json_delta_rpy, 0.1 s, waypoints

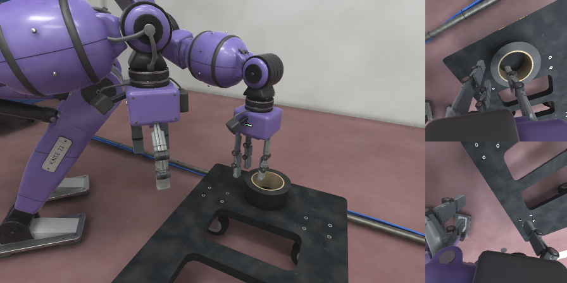R 299 -285 285, 0 0 -100, 0 -100 0, 128. L 545 -229 200, 1 0 -100, 55 -84 1, 42. Camera 253 -706 555, 31 83 -45, 94 -34 3

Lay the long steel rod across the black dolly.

{"right": {"position": {"x": 0.0, "y": 0.0, "z": 0.1}}, "left": {"position": {"x": 0.8, "y": -0.2, "z": 28.2}, "rotation": {"roll": 0.0, "pitch": 0.1, "yaw": -0.5}}}
